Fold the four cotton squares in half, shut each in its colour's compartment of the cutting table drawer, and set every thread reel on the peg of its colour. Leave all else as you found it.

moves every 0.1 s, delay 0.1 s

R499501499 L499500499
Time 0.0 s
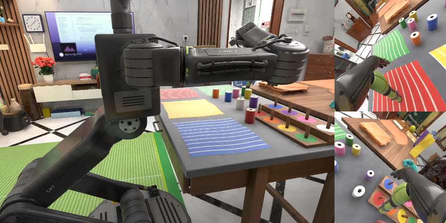C520 R596545445500600500595500531096t515488623i521606624m504606625r487607622l472604602e565516362 L533562541500600500405500469096t515512623i521394624m504394625r487393622l472396602e453564531

B497500500
B490501498
B481501497
R497498498 B472502495
B462502494
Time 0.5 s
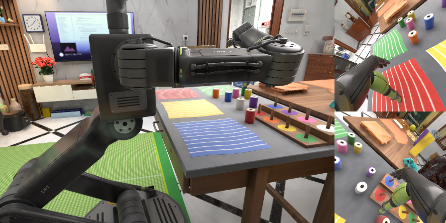C520 R589546442500600500595500530096t515488623i521606624m504606625r487607622l472604602e557516359 L526562538500600500405500470096t515512623i521394624m504394625r487393622l472396602e446564530

B454503492
B447504491
B442504490
B438504490
B435505489
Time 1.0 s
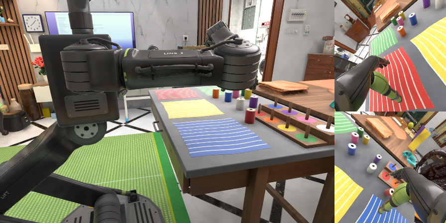C520 R561545430500600500596500527096t515488623i521606624m504606625r487607622l472604602e526516348 L501562529500600500404500473096t515512623i521394624m504394625r487393622l472396602e422564523

B433505489
B433504489
B434504489
B436505489
B441504490
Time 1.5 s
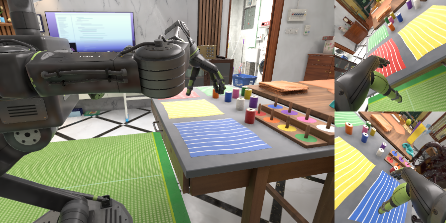C520 R525545417500600500597500523096t515488623i521606624m504606625r487607622l472604602e488516337 L470562518500600500403500477096t515512623i521394624m504394625r487393622l472396602e391564516

B446503491
B452503492
B459503493
B467502495
B477502496
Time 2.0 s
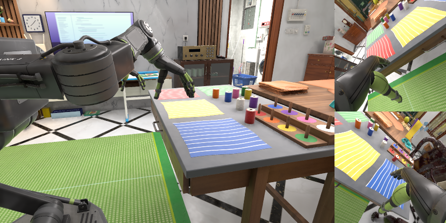C520 R500545409500600500598500520096t515488623i521606624m504606625r487607622l472604602e461516330 L448561512500600500402500480096t515512623i521394624m504394625r487393622l472396602e369564512

B486501498
hold
hold
hold
hold
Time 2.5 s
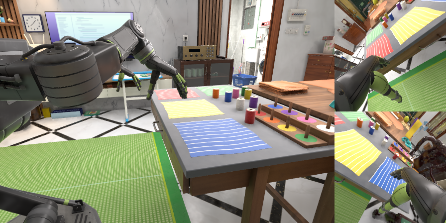C520 R498546408500600500598500520096t515488623i521606624m504606625r487607622l472604602e457516329 L446562511500600500402500480096t515512623i521394624m504394625r487393622l472396602e366564511

hold
hold
hold
L500501499
hold
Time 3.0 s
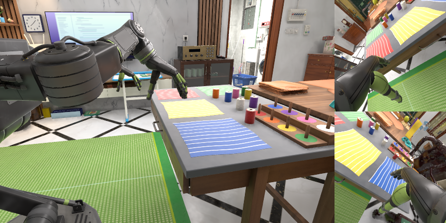C520 R498545408500600500598500520096t515488623i521606624m504606625r487607622l472604602e457516329 L446562511500600500402500480096t515512623i521394624m504394625r487393622l472396602e366564511

hold
L500502496500500498500t500499500i500501500m500501500r500501500
L501505493501501495500i500501500m500501500r500503500l500502501
L502507489501501493500t500491502i500505501m500503500
L503509486502501491500t500496501m500505500r500505500l500503502
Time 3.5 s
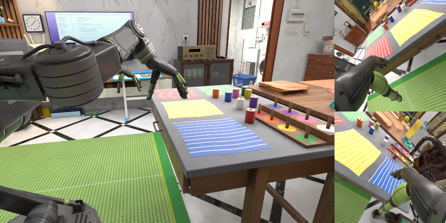C520 R498545408500600500598500520096t515488623i521606624m504606625r487607622l472604602e457516329 L447564508506600501402506481096t515510624i521396625m504395625r488396622l472397603e364568509

L503511482502501488500t500493502i500505501m500501500
L502513479502501486500t500498500i500504500m500505500r500505500
L502514478502501485500t500496501i500503501m500501500l500503502
L503514479502502484500t500486501i500506501m500504500r500505500l500505502
L503514479502502485500t500498499i500503500m500505500l500503502
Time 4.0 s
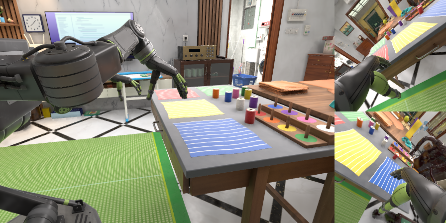C520 R498545408500600500598500520096t515488623i521606624m504606625r487607622l472604602e457516330 L450570498532595504407533485085t515501625i521403626m504400625r488402622l472402605e353581495

L503515479502501485500t500500499r500505500
L504516479502502485500t500503499i500501499m500505500r500504500l500503502
L504517480502502485500t500497500i500503500m500505500r500505500l501506503
L504516480502501485500t500496500i500504500m500505500r500504500l501502501
L504518478503501485500i500505500m500505500r500505500l501505502
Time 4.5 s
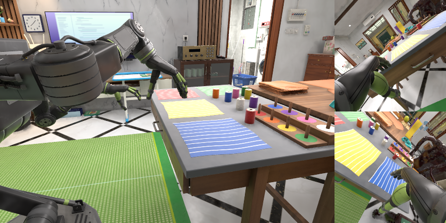C520 R498545408500600500598500520096t515488623i521606624m504606625r487607622l472604602e457516330 L453577487558581506419558489074t515497625i521408626m504408625r488409621l472407608e340589475

L504518478503502485500t500497500m500505500r500504500l500503501
L504518477502502485500t500497500i500504500m500505500r500505500
L505518478501502485500t500497500i500505500m500505500r500505500l500505501
L506518480502501485500t500497500m500505500r500505500l500503500
L507519481502501485500t500497500i500505500m500505500r500505500l499501499
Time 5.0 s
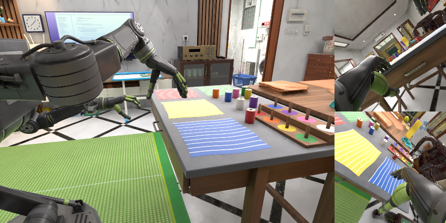C520 R498545408500600500598500520096t515488623i521606624m504606625r487607622l472604602e457516330 L457585475578562507439579494063t515493625i521415625m504415625r488416621l473416611e331590463

L509520480502502484500t500491500i500505500m500505500r500505500l499504499
L511519479501502484500t500496500i500505500m500505500r500504500
L514518479501502485500t500492500i500505500m500505500r500505500l499504498
L520517480501502485500t500496500i500505500m500505500r500504500l500499499
L524516481501502485500i500505500m500505500r500505500l500503499
